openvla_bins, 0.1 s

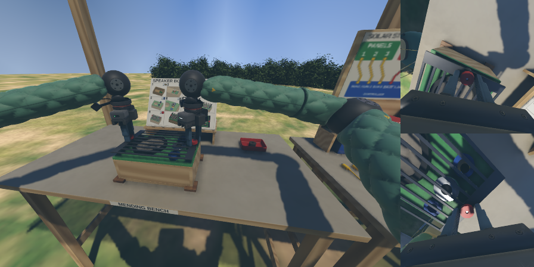R -25 28 525, 0 90 43, 70 -30 65, 36. L -297 12 562, 0 90 43, -9 -43 90, 36. Camera 397, 0 -91 -42

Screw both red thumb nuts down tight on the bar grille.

128 128 128 128 128 128 84 128 128 128 128 128 128 84
